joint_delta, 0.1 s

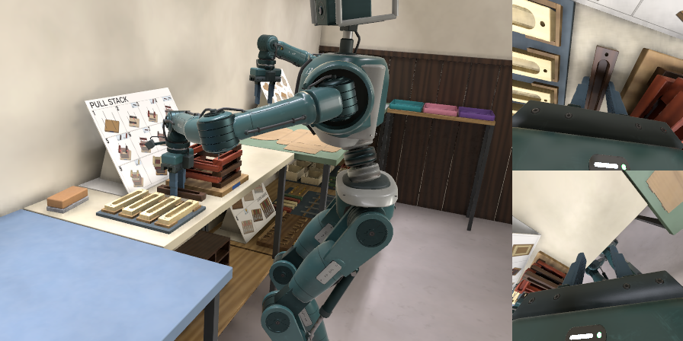R joints 114 86 -91 133 -73 106 -79, 292 -333 233, 1 -1 -100, -79 -62 0, 45. L joints 74 32 -88 91 76 -84 -134, 482 130 16, 0 0 -100, -22 -97 0, 30. Torso joints 363. Base. Camera 108 1356 493, 11 -95 -30, -99 -13 6

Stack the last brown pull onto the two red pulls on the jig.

L504501503503504495501489 B500500500
